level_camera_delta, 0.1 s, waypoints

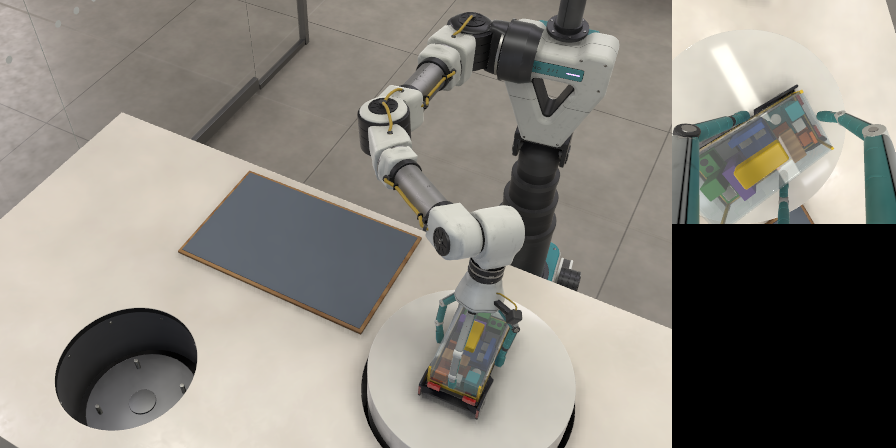R 195 1237 761, -11 97 -24, -99 -12 -4, 117, tips 0 -65 200, 55 31 200, -57 33 199. Base. Camera 1374, -2 75 67, 100 3 0

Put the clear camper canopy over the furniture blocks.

R501493500499500500503t500499500i503502500m499500500 B500499500
